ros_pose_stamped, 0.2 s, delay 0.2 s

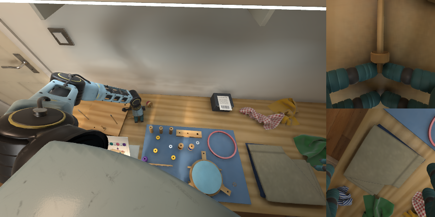R 378 -440 322, 0 0 -100, 50 87 0, 112, tips 19 -66 131, 19 66 131, -19 66 131, -19 -66 131. L 397 371 -6, 0 0 -100, 82 57 0, 2, tips 19 8 109, 19 -10 109, -19 -8 108, -19 8 108. Base. Head 29 57. Camera 114 33 750, 47 26 -84, 48 -88 0
right_pose: {position: {x: 0.3779, y: -0.4399, z: 0.3225}, orientation: {x: 0.257, y: 0.966, z: 0.002, w: 0.001}}
right_gripper: {position: 0.1117}
right_thumb: {thumb_x: 0.0186, thumb_y: -0.0659, thumb_z: 0.1311}
right_index: {index_x: 0.0186, index_y: 0.0657, index_z: 0.1312}
right_middle: {middle_x: -0.0186, middle_y: 0.0657, middle_z: 0.1312}
right_ring: {ring_x: -0.0186, ring_y: -0.0657, ring_z: 0.1312}
left_pose: {position: {x: 0.3972, y: 0.3710, z: -0.0062}, orientation: {x: 0.461, y: 0.887, z: -0.002, w: 0.001}}
left_gripper: {position: 0.0024}
left_thumb: {thumb_x: 0.0186, thumb_y: 0.0083, thumb_z: 0.1091}
left_index: {index_x: 0.0186, index_y: -0.0103, index_z: 0.1093}
left_middle: {middle_x: -0.0186, middle_y: -0.0078, middle_z: 0.1081}
left_ring: {ring_x: -0.0186, ring_y: 0.0078, ring_z: 0.1083}
base: {forward: 0.0000, left: 0.0000, turn_left: 0.000}
head: {pan: 0.500, tilt: 1.000}

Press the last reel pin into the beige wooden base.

right_pose: {position: {x: 0.3778, y: -0.4398, z: 0.3225}, orientation: {x: 0.257, y: 0.966, z: 0.003, w: 0.002}}
left_pose: {position: {x: 0.3943, y: 0.3668, z: -0.0061}, orientation: {x: 0.476, y: 0.879, z: -0.002, w: 0.000}}
left_gripper: {position: 0.0000}
left_thumb: {thumb_x: 0.0186, thumb_y: 0.0071, thumb_z: 0.1085}
left_index: {index_x: 0.0186, index_y: -0.0088, index_z: 0.1085}
left_middle: {middle_x: -0.0186, middle_y: -0.0077, middle_z: 0.1079}
left_ring: {ring_x: -0.0186, ring_y: 0.0078, ring_z: 0.1079}
base: {forward: -0.0001, left: 0.0000, turn_left: 0.000}
head: {pan: 0.499, tilt: 0.998}
